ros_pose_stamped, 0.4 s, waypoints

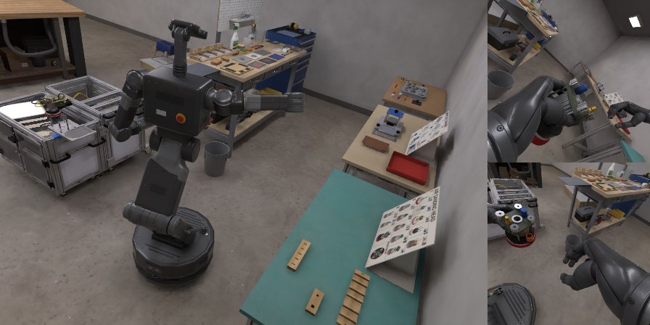R 384 -218 973, -18 38 -90, 91 42 0, 20, tips 15 29 124, 24 64 125, 6 65 125, -10 40 66, -22 39 59. L 382 19 946, 16 -98 -9, -99 -16 0, 59, tips 12 -16 128, 25 -92 128, 3 -87 131, -13 -118 118, -31 -111 98. Base. Camera -1286 -643 1840, 81 17 -56, 30 -94 14
right_pose: {position: {x: 0.3842, y: -0.2181, z: 0.9727}, orientation: {x: -0.524, y: -0.823, z: -0.116, w: 0.184}}
right_gripper: {position: 0.0201}
right_thumb: {thumb_x: 0.0147, thumb_y: 0.0294, thumb_z: 0.1245}
right_index: {index_x: 0.0237, index_y: 0.0643, index_z: 0.1251}
right_middle: {middle_x: 0.0060, middle_y: 0.0646, middle_z: 0.1251}
right_ring: {ring_x: -0.0096, ring_y: 0.0401, ring_z: 0.0657}
right_little: {little_x: -0.0219, little_y: 0.0386, little_z: 0.0594}
left_pose: {position: {x: 0.3823, y: 0.0194, z: 0.9456}, orientation: {x: 0.562, y: -0.477, z: 0.515, w: 0.437}}
left_gripper: {position: 0.0589}
left_thumb: {thumb_x: 0.0118, thumb_y: -0.0159, thumb_z: 0.1275}
left_index: {index_x: 0.0254, index_y: -0.0925, index_z: 0.1278}
left_middle: {middle_x: 0.0025, middle_y: -0.0872, middle_z: 0.1305}
left_ring: {ring_x: -0.0134, ring_y: -0.1183, ring_z: 0.1176}
left_little: {little_x: -0.0306, little_y: -0.1108, little_z: 0.0975}
base: {forward: 0.0000, left: 0.0000, turn_left: 0.000}

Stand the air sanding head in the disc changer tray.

right_pose: {position: {x: 0.3833, y: -0.2180, z: 0.9730}, orientation: {x: -0.525, y: -0.823, z: -0.117, w: 0.184}}
right_gripper: {position: 0.0202}
right_thumb: {thumb_x: 0.0148, thumb_y: 0.0298, thumb_z: 0.1247}
right_index: {index_x: 0.0235, index_y: 0.0637, index_z: 0.1256}
right_middle: {middle_x: 0.0060, middle_y: 0.0645, middle_z: 0.1259}
right_ring: {ring_x: -0.0097, ring_y: 0.0402, ring_z: 0.0660}
right_little: {little_x: -0.0211, little_y: 0.0389, little_z: 0.0585}
left_pose: {position: {x: 0.3812, y: 0.0193, z: 0.9477}, orientation: {x: 0.561, y: -0.478, z: 0.516, w: 0.437}}
left_gripper: {position: 0.0439}
left_thumb: {thumb_x: 0.0196, thumb_y: -0.0492, thumb_z: 0.1226}
left_index: {index_x: 0.0264, index_y: -0.0755, index_z: 0.1288}
left_middle: {middle_x: 0.0033, middle_y: -0.0708, middle_z: 0.1284}
left_ring: {ring_x: -0.0135, ring_y: -0.1185, ring_z: 0.1175}
left_little: {little_x: -0.0307, little_y: -0.1061, little_z: 0.1015}
base: {forward: 0.0264, left: 0.0780, turn_left: 0.225}
